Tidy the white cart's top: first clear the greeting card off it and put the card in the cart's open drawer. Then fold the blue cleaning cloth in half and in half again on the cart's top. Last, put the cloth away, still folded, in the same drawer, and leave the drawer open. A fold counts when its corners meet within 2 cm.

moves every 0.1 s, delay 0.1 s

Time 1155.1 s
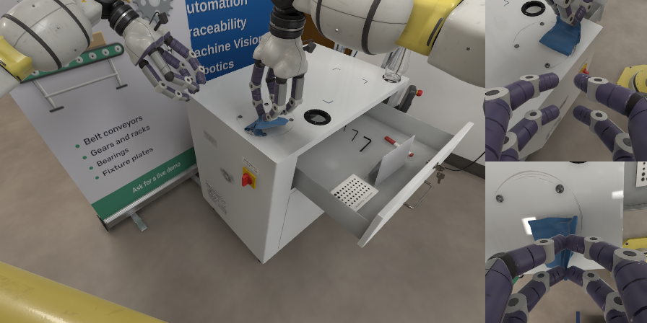C546 R523613419494600507551509414000t529491733i529510733m471512736r471487737e592536314 L459605438568570479471500404022t530524734i529476735m471476735r471524735e348574354

R489485516504507503500
R490486514504506503500
R493489511504505502500
R495493507503504501500
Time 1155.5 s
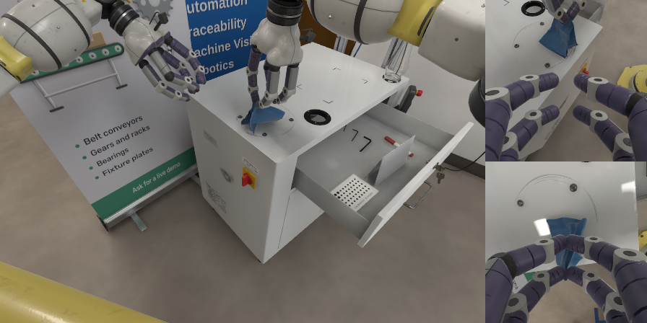C546 R518607425491599512541515410000t529491733i529510733m471511736r471487737e587534314 L459605438568571479471500404022t530524734i529476735m471476735r471524735e349574354

R497497504
hold
hold
hold
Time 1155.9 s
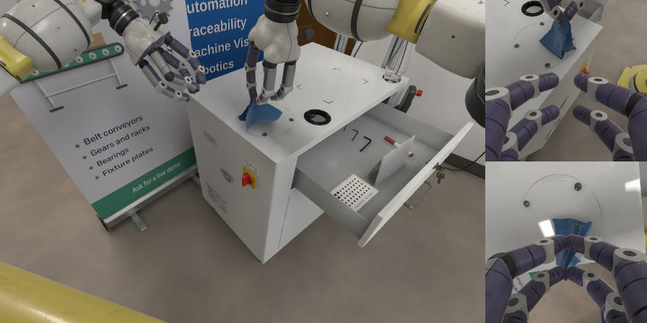C546 R517606427491599514539517409000t529491733i529510733m471511736r471487737e585533314 L459605438568570479471500404022t530524734i529476735m471476735r471524735e349574354

hold
hold
hold
hold
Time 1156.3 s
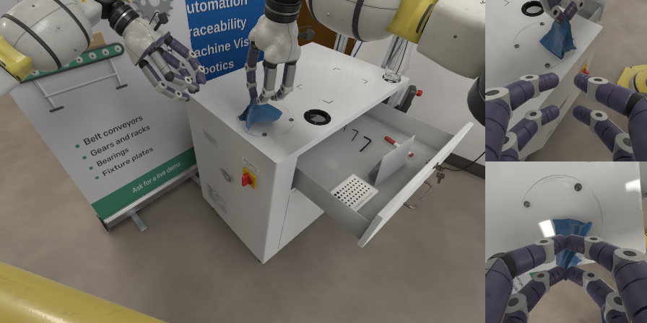C546 R517605427491599515539517409000t529491733i529510733m471511736r471487737e586533314 L459605438568570479471500404022t530524734i529476735m471476735r471524735e349574354

hold
hold
R501502499
R502506499
